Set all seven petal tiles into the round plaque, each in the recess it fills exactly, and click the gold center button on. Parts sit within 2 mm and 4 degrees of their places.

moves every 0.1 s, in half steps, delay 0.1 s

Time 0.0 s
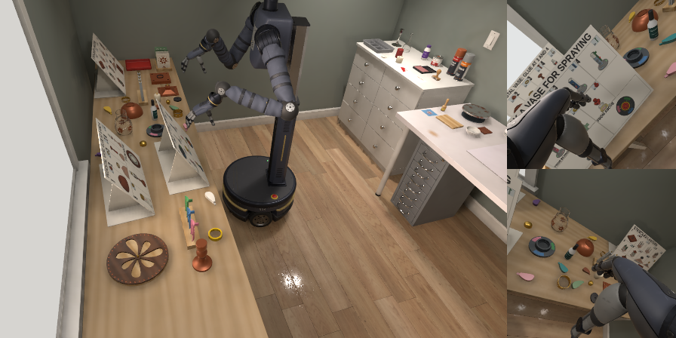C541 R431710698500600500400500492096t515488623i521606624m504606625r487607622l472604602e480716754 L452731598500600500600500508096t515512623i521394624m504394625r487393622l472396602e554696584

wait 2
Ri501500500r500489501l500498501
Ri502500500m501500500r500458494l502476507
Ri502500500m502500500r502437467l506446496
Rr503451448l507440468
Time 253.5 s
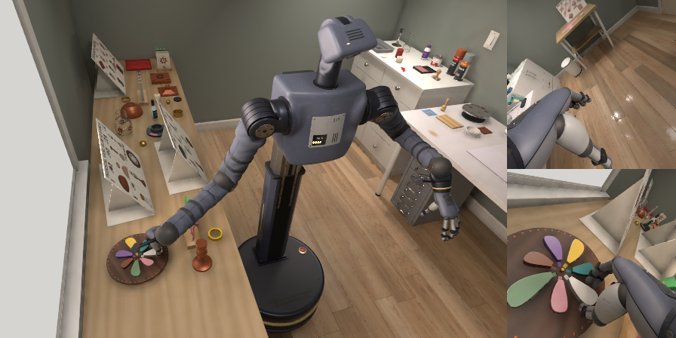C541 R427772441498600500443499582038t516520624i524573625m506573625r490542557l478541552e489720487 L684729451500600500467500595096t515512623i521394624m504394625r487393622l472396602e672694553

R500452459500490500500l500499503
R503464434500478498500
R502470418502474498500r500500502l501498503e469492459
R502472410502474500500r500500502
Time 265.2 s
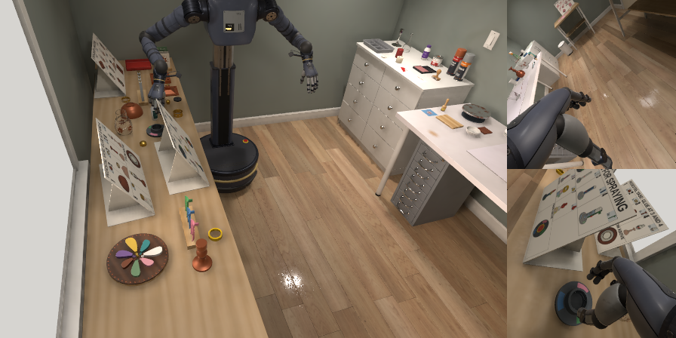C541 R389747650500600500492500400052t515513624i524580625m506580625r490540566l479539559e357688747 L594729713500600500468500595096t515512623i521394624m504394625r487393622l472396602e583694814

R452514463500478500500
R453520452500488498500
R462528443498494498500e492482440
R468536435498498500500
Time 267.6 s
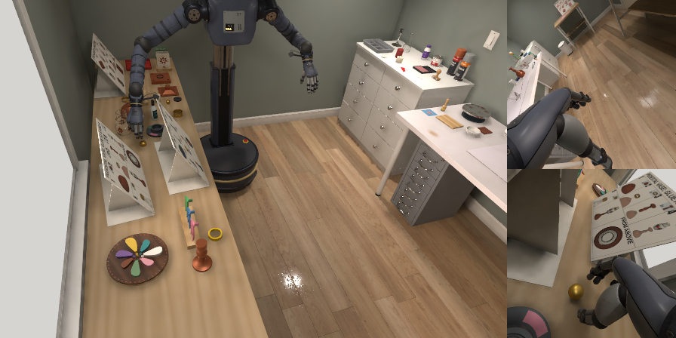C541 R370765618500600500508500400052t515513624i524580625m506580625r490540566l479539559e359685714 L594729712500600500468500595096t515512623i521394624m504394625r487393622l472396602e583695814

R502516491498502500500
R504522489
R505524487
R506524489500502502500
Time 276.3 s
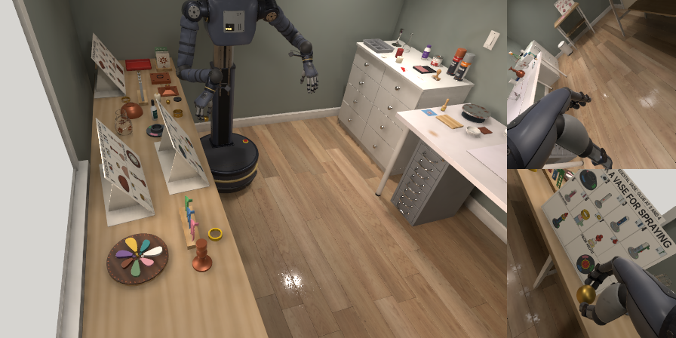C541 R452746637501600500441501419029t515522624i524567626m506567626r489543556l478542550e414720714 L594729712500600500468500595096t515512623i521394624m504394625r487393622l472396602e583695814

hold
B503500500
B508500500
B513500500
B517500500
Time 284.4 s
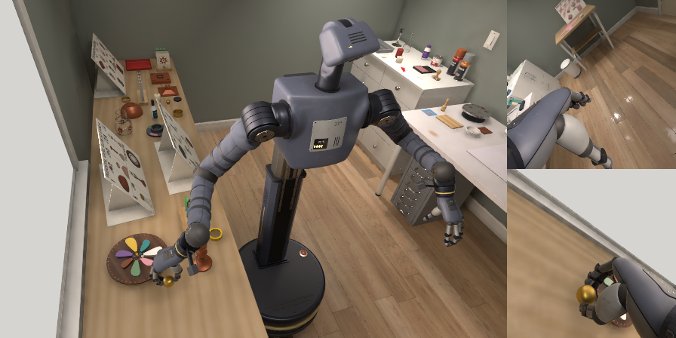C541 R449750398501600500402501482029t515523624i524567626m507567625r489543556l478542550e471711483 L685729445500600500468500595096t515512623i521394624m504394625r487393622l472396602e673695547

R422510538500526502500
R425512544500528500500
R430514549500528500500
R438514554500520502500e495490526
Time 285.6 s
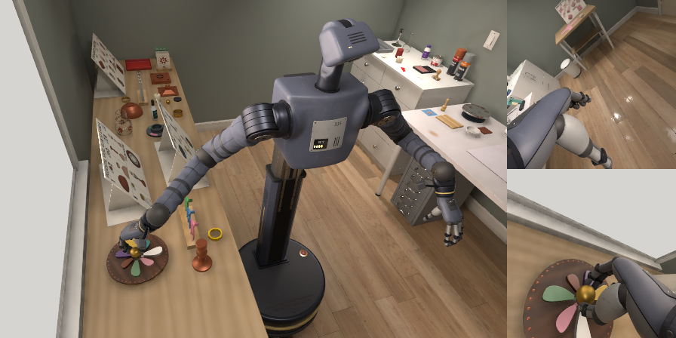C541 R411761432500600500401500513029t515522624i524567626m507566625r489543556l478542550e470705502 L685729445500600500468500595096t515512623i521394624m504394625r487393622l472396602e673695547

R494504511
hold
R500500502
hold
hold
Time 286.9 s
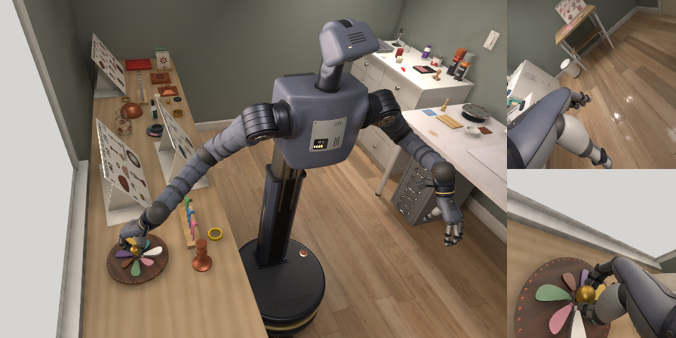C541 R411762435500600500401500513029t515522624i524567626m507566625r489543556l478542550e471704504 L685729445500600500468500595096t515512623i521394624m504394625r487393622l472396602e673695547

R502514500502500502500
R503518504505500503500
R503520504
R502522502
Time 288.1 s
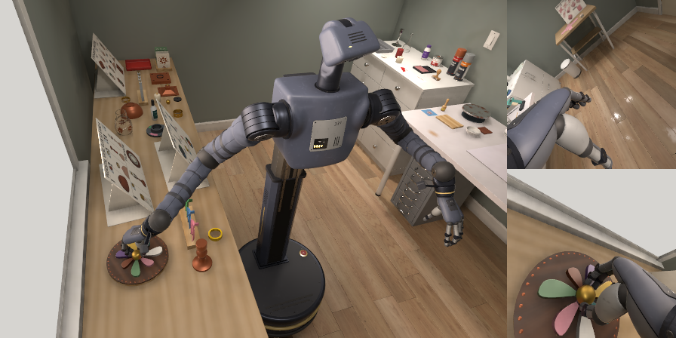C541 R411770435499600502401499513029t515522624i524567626m507566625r489543556l478542550e472706502 L685729445500600500468500595096t515512623i521394624m504394625r487393622l472396602e673694547

R503504505
hold
R500500502
hold
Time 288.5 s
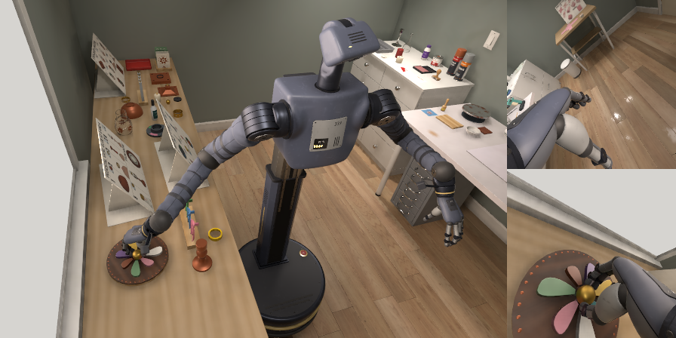C541 R411770436498600503401498513029t515522624i524567626m507566625r489543556l478542550e473706502 L685729445500600500468500595096t515512623i521394624m504394625r487393622l472396602e673694547

hold
R498500500
hold
R498502500
hold
R500502500
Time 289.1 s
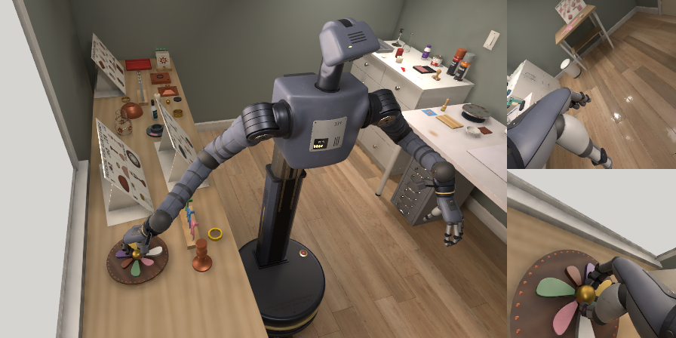C541 R411771436498600503401498513029t515522624i524567626m507566625r489543556l478542550e473706502 L685729445500600500468500595096t515512623i521394624m504394625r487393622l472396602e673694547

hold
hold
Rt501509499i499496499
hold
R500502500
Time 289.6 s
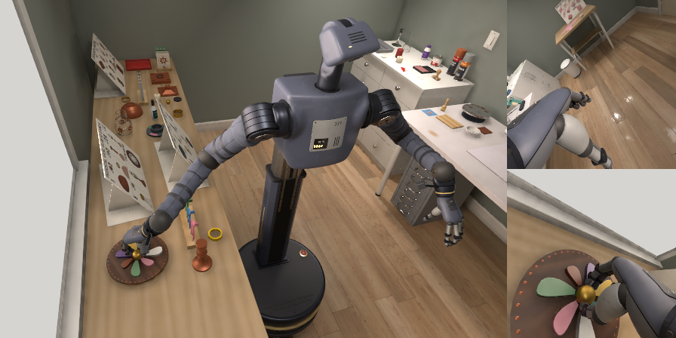C541 R411771436498600503401498513029t515522624i524567626m507566625r489543556l478542550e473706502 L685729445500600500468500595096t515512623i521394624m504394625r487393622l472396602e673694547

R502504500
R502504500
R500504500
hold
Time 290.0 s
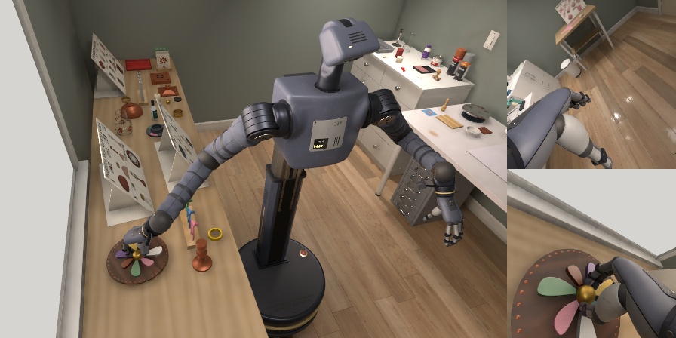C541 R411771436498600503401498513029t515522624i524567626m507566625r489543556l478542550e473707502 L685729445500600500468500595096t515512623i521394624m504394625r487393622l472396602e673694547

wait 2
Rt501516496i499492498m499493497r500499501l500500501
Rt502525493i498488497m499489495
R500506502t503527492i498487497m499488495
Ri498487496m500487495r500501500
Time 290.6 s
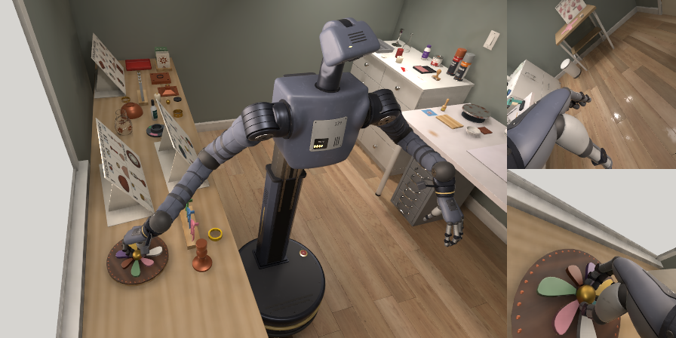C541 R411771436498600503401498513028t515523624i524567625m506566625r490543556l478542551e473707502 L685729445500600500468500595096t515512623i521394624m504394625r487393622l472396602e673694547

R500508502
R498510500t502526492i498486496
hold
R500512502
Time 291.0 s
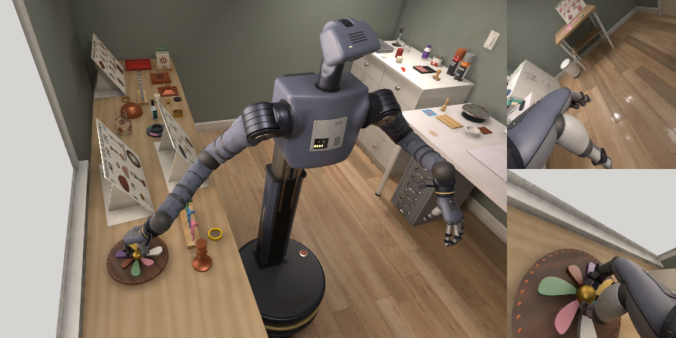C541 R411772435498600503401498513027t515524624i524566626m506566625r490543556l478542551e473707501 L685729445500600500468500595096t515512623i521394624m504394625r487393622l472396602e673694547

hold
hold
R499512504
hold
hold
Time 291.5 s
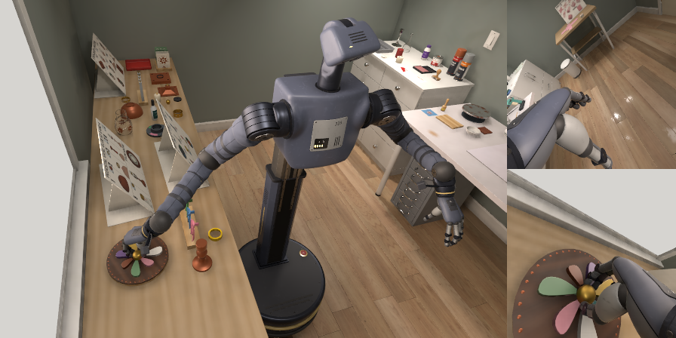C541 R411772435498600503401498513027t515524624i525566626m506566625r490543556l478542551e473707501 L685729445500600500468500595096t515512623i521394624m504394625r487393622l472396602e673694547

R499514504
R499516504
hold
R501518504
hold
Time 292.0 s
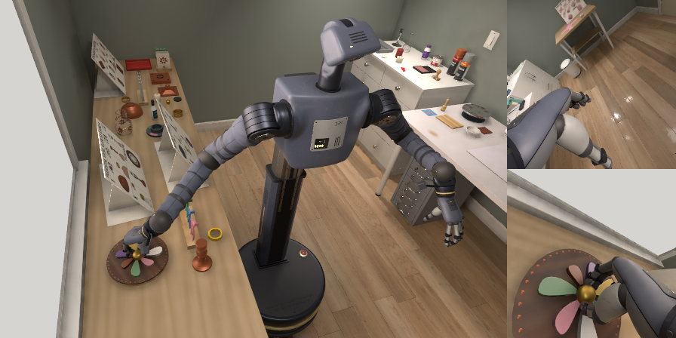C541 R411772435498600503401498513027t515524624i525566626m506566625r490543556l478542551e473707501 L685729445500600500468500595096t515512623i521394624m504394625r487393622l472396602e673694547

hold
R499518506
hold
R500518508
R498518509
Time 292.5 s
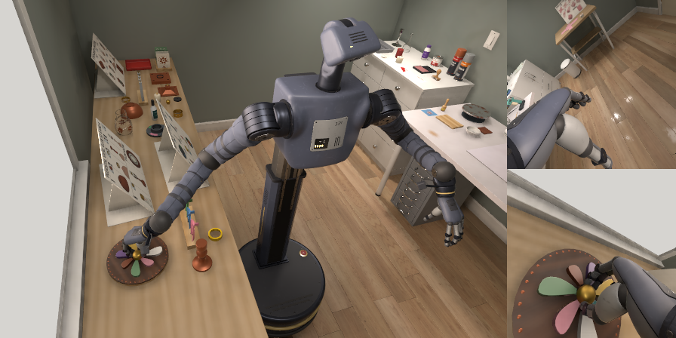C541 R411772435499600503401498513027t515524624i525567626m506566625r490543556l478542551e473707501 L685729445500600500468500595096t515512623i521394624m504394625r487393622l472396602e673694547

hold
hold
R499520506t504533488i497483494m499484493r500500499
R500522508t504535487i497482494m499483493
Ri497481494
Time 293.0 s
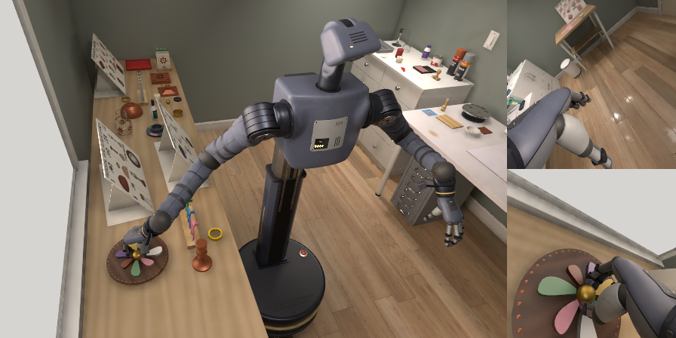C541 R411772436499600503401498513027t515524624i525567626m506566625r490543556l478542551e473707502 L685729445500600500468500595096t515512623i521394624m504394625r487393622l472396602e673694547

R500524508
R502526508
R502528510
hold
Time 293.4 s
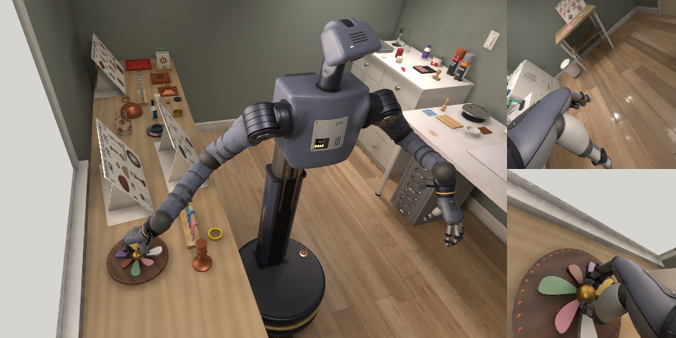C541 R412772436499600502401498513027t515525624i526567626m506566625r490543556l478542551e473707502 L685729445500600500468500595096t515512623i521394624m504394625r487393622l472396602e673694547

hold
hold
R500522508t502527492i496484495m500486495l501500499
R499518506t502521494i497487496m500488496
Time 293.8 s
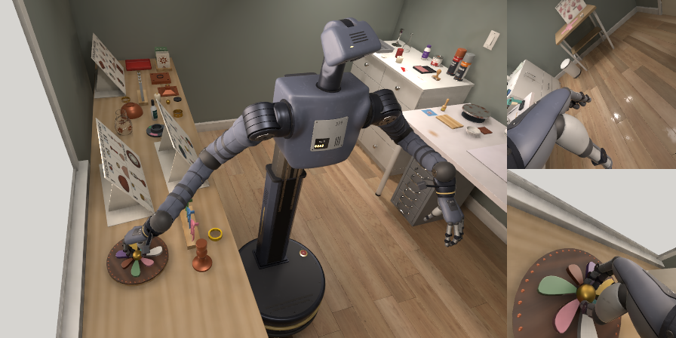C541 R412772436499600502401498513026t515525624i526567626m506566625r490543556l478542551e473707502 L685729445500600500468500595096t515512623i521394624m504394625r487393622l472396602e673694547

R497514505502500502500t501518496i497489497m500490497
R499510504t501515497i498490497m500491497
R498506502t501514497i498491497m500493497
R498502500t501513497i498492498
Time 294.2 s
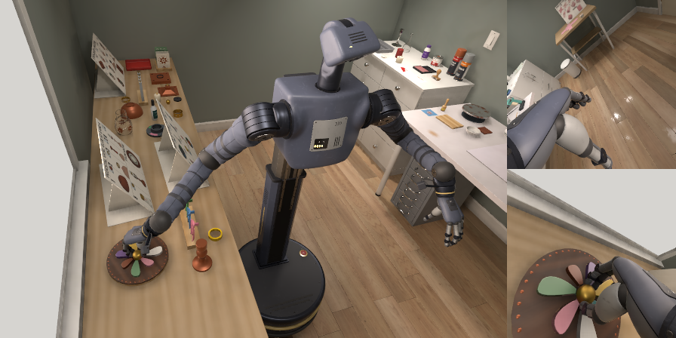C541 R411772436499600503401498513028t515524624i525567626m506566626r490543556l478542550e473707502 L685729445500600500468500595096t515512623i521394624m504394625r487393622l472396602e673695547

Rt501512498i499493499m500494498
Rt501511498i499494499m500495499
hold
hold
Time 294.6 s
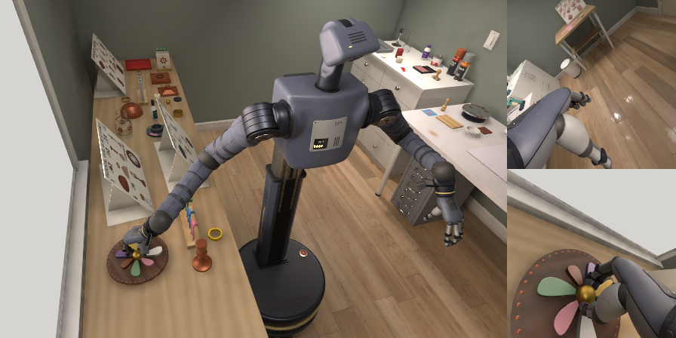C541 R411771436498600503401498513029t515523624i525567626m506566626r490543556l478542550e473707502 L685729445500600500468500595096t515512623i521394624m504394625r487393622l472396602e673694547

R500500500t500505499i499497499m500498499
R502498500t500499500i500499500m500500499
Rt500498500i500501500m500501500
R500496502t500498500i500503500m500503500
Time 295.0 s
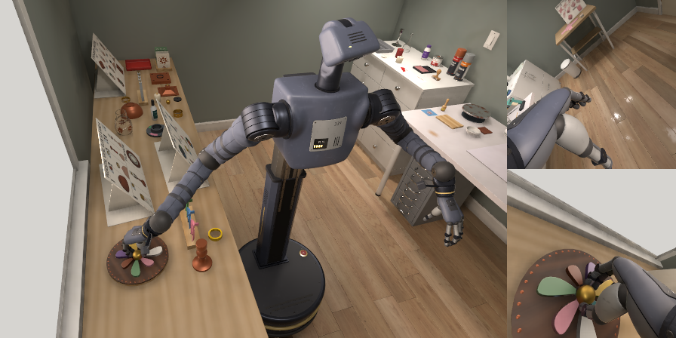C541 R411771436498600503401498513031t515521624i525568626m506567626r490543556l478542550e473707502 L684729445500600500468500595096t515512623i521394624m504394625r487393622l472396602e673694547

Rt500497500i500504500m500504500
Rt500496500i500508500m500507500r500498502l500499502
Rt500499500i499505500r500499504l501498505
Ri499502499r500497504l500499504
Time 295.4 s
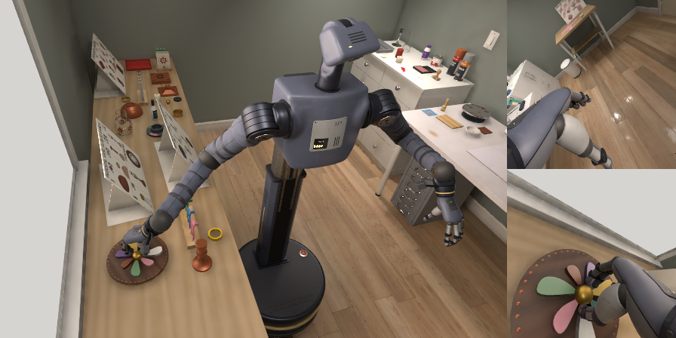C541 R411771436498600503401498513041t515518624i525574626m506573626r490542557l478541552e473707502 L685729445500600500468500595096t515512623i521394624m504394625r487393622l472396602e673694547

Rr500499506l501498504
R500496498498500498500r500500504l500499504
R500490498496500499500r500500504l501499504
R500488500495500497500l500500502
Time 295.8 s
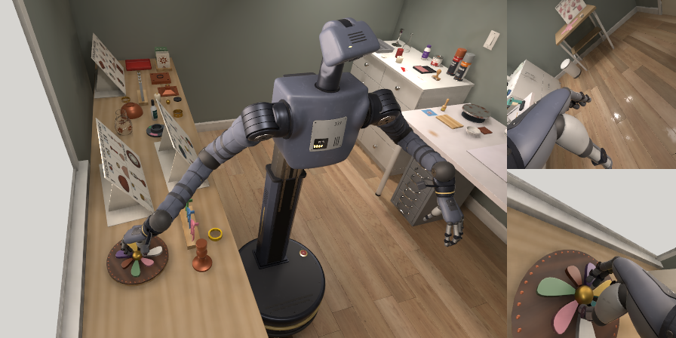C541 R411770435499600502401498513041t515519624i524574625m506575626r490541563l479539557e473707502 L685729445500600500468500595096t515512623i521394624m504394625r487393622l472396602e673694547

R500490500r500500502l500500501
R498494498498500498500
Rr500500501
R500500500
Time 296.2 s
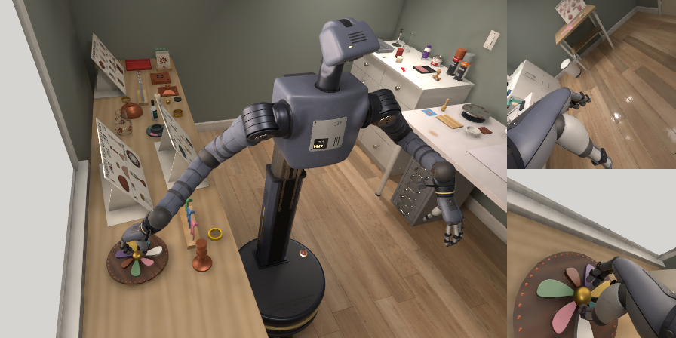C541 R411768435500600500401500513041t515519624i524574625m506575626r490541565l478539559e473706503 L685729445500600500468500595096t515512623i521394624m504394625r487393622l472396602e673694547

hold
Rt500504500i500496500m501495499
Rt500512500i500489500m501487499
Rt500512500i500489500
Rt500511500i500489500m500493500
Rt501508498i499496499m499497499r500500499
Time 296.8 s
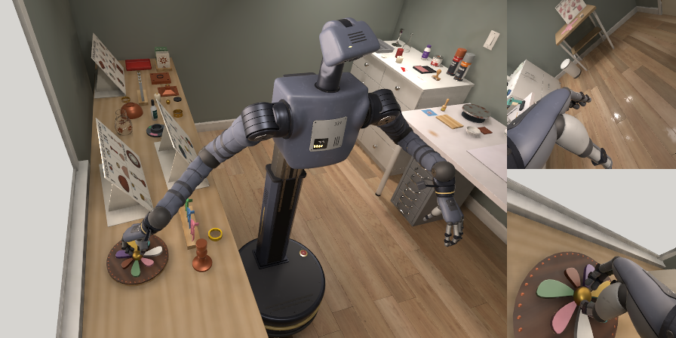C541 R411768435500600500401500513021t515528625i524565625m507564625r490540566l478539559e473706503 L685729445500600500468500595096t515512623i521394624m504394625r487393622l472396602e673694547

Rt500501500i500498500m500498500r500500501
Rt500505498i500497499m500497499r500500499
Rt501516494i499491497m500492497r500500498l501501498
Rt500502500i500499500m500499500r500500501l501500500
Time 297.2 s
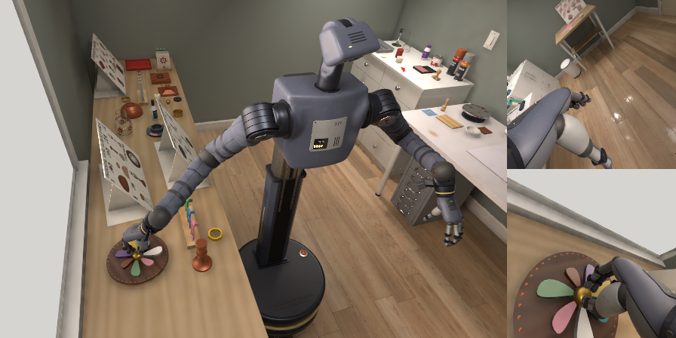C541 R411768435500600500401500513011t516535624i523560625m507561625r490540566l478539559e473706503 L685729445500600500468500595096t515512623i521394624m504394625r487393622l472396602e673694547

Rt501509497i499496499m499496499r500500499l500500499
Rt500495502i500503501m500501501r500500501l500500501
Rt501506498i500497499m500496499r500500498l500501499
Rt499491503i501504501m500503502r500500501l500500501
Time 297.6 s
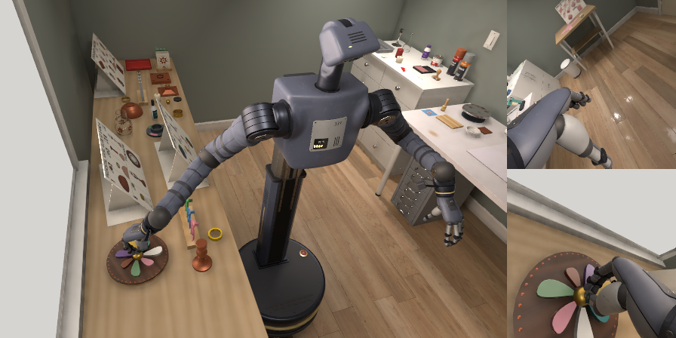C541 R411768435500600500401500513000t516542622i523556624m506556623r490540565l479539558e473706503 L685729445500600500468500595096t515512623i521394624m504394625r487393622l472396602e673694547

hold
Rm500504502
Ri500501501l500500501
R500504502
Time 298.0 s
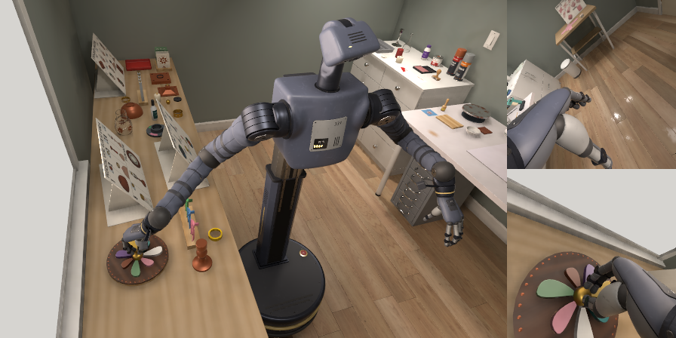C541 R411768435500600500401500513009t515535624i524559625m506559625r490540566l479539559e473706503 L685729445500600500468500595096t515512623i521394624m504394625r487393622l472396602e673694547

R502506502
R502506502
R502508500
R502510500
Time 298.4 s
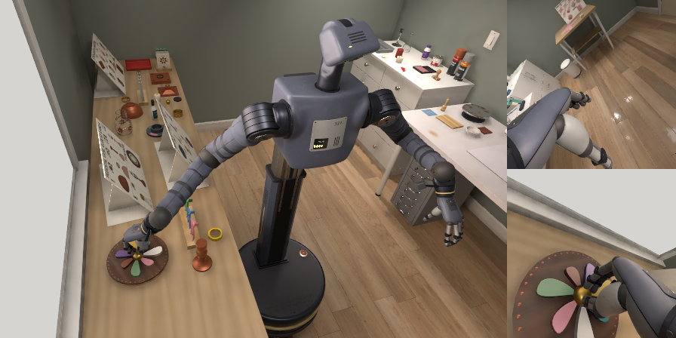C541 R411769436500600500401500513009t515535624i524559626m506559625r490540566l479539560e474706503 L685729445500600500468500595096t515512623i521394624m504394625r487393622l472396602e673694547

R502514502e498498502
R503516504
R503516505
R503518505
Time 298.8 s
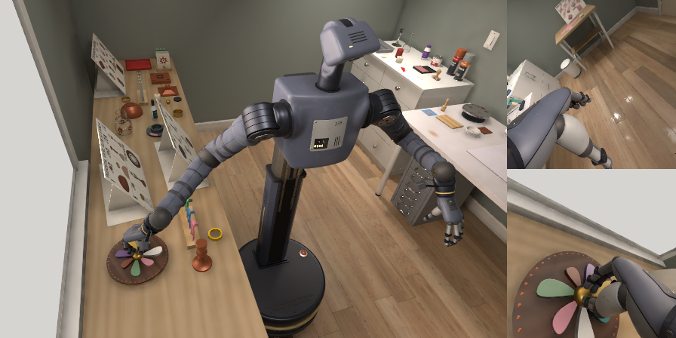C541 R411769436499600499401499513010t515535624i524559626m506559624r490540566l479539560e473706503 L685729445500600500468500595096t515512623i521394624m504394625r487393622l472396602e673694547

R503520505
R503524505
R503526505m500501502
Rt500500501
hold
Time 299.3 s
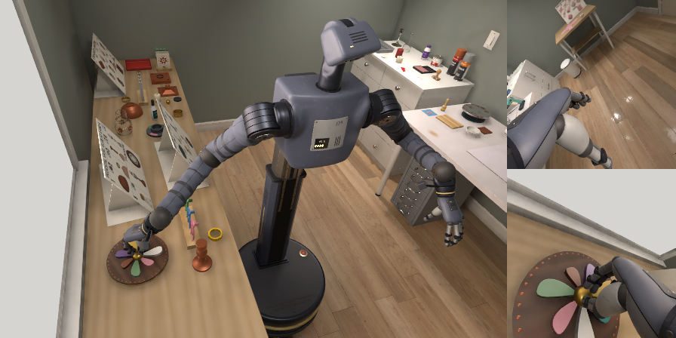C541 R411769436499600499401499513010t515535624i524559626m506559624r490540566l479539560e473706503 L685729445500600500468500595096t515512623i521394624m504394625r487393622l472396602e673694547

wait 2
R501522506m500501502
R501518504t499499500
R500514502
R502510502t499499500
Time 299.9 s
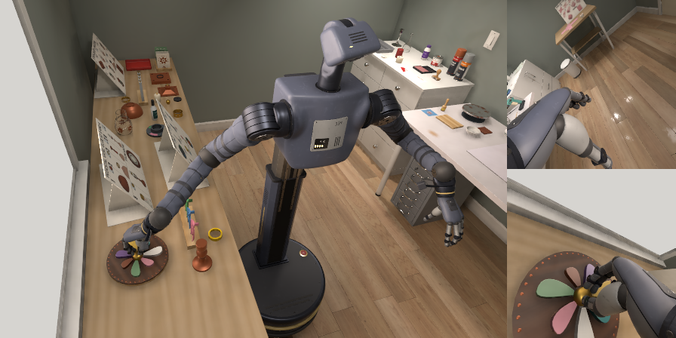C541 R411769436499600499401499513010t515534625i524559626m506559625r490540566l479539560e473706504 L685729445500600500468500595096t515512623i521394624m504394625r487393622l472396602e673695547

R502506502m500502503
R502502500
R502500500
R500500500m501503501
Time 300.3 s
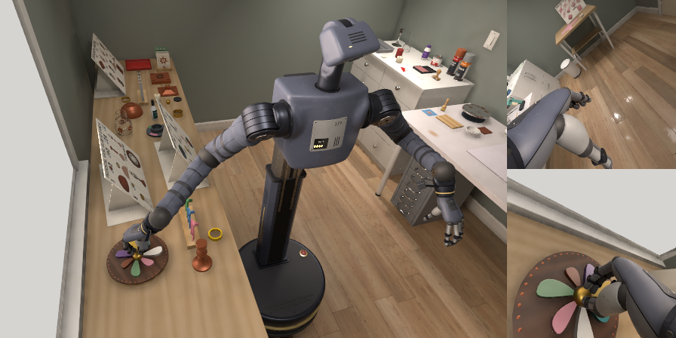C541 R411769436500600500401500513010t514534625i524559626m506559627r490540566l479539560e473706504 L685729445500600500468500595096t515512623i521394624m504394625r487393622l472396602e673695547

R500500500
Rt501500500
Rm500499499
Rm499498498
Rt500497500i500503500m499502499
Rt500489500i500511500m500511499
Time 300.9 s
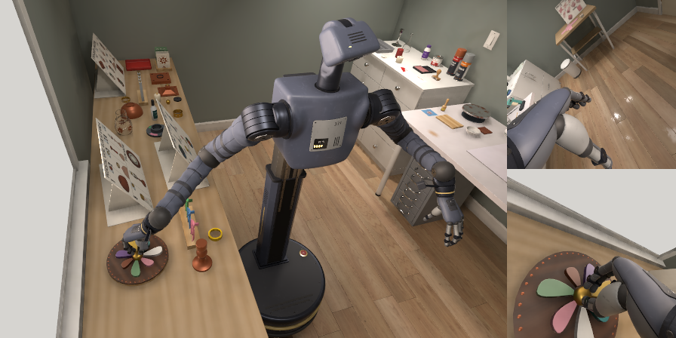C541 R411769435500600500401500513011t515534625i524559626m507560626r490540566l479539560e473706504 L685729445500600500468500595096t515512623i521394624m504394625r487393622l472396602e673694547

Rt500486500i500514500m500514500
hold
hold
hold
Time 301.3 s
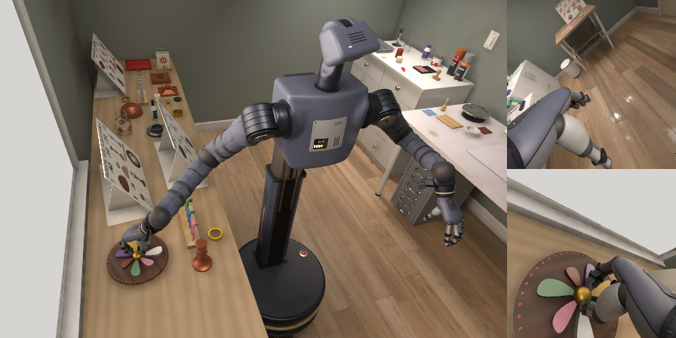C541 R411769435500600500401500513037t515521625i524573626m506573626r490540566l479539560e473706504 L685729445500600500468500595096t515512623i521394624m504394625r487393622l472396602e673694547

hold
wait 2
R500504500
R498506500
R498508500
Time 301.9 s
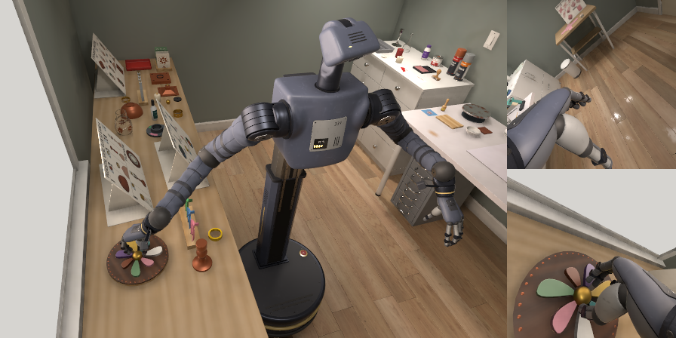C541 R411769435500600500401500513040t515520625i524574626m506574626r490540566l479539560e473706503 L685729445500600500468500595096t515512623i521394624m504394625r487393622l472396602e673694547

R500508498
R500508498
R500508500
hold
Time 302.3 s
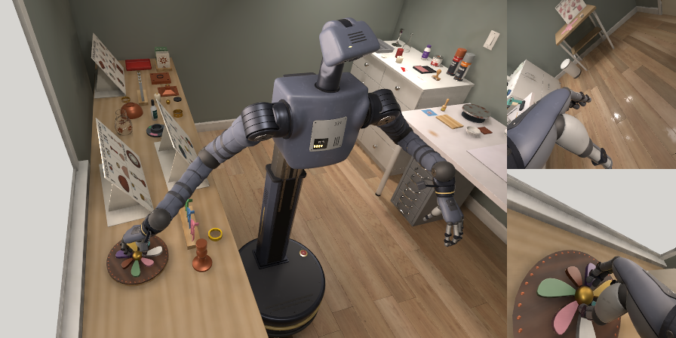C541 R411770435500600500401500513040t515520625i524574626m506574626r490540566l479539560e473706503 L685729445500600500468500595096t515512623i521394624m504394625r487393622l472396602e673694547

hold
hold
Rt500507500i500495500m500494500
R500502500
Rt500507500i500495500m500494500
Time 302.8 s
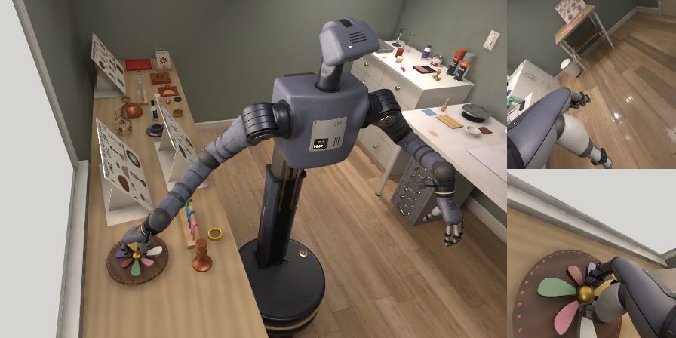C541 R411771435500600500401500513033t515523625i524571626m506571626r490540566l479539560e473706503 L685729445500600500468500595096t515512623i521394624m504394625r487393622l472396602e673694547

Rt500501500i500494500m500494500
Ri500495500m500494500
Ri500494500m500499500
Rt500506499i500499500m500498499
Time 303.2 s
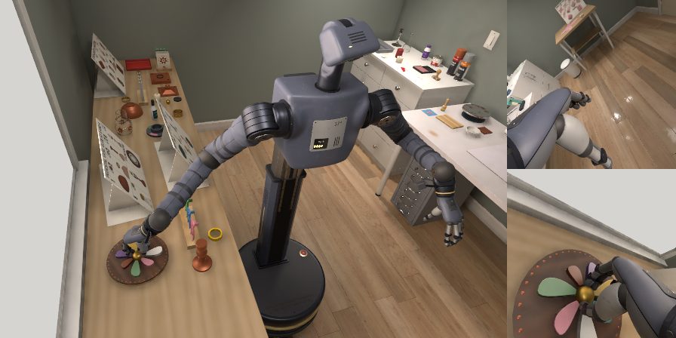C541 R411771435500600500401500513027t515524625i524566626m506566626r490540566l479539560e473706503 L685729445500600500468500595096t515512623i521394624m504394625r487393622l472396602e673694547

Rt501511498i500498499m500496498r500500498l500500498
Rr500500497
Rt501511498i499496499r500500497l501500497
Rm500495498r500500497
Rr500500497l501501498
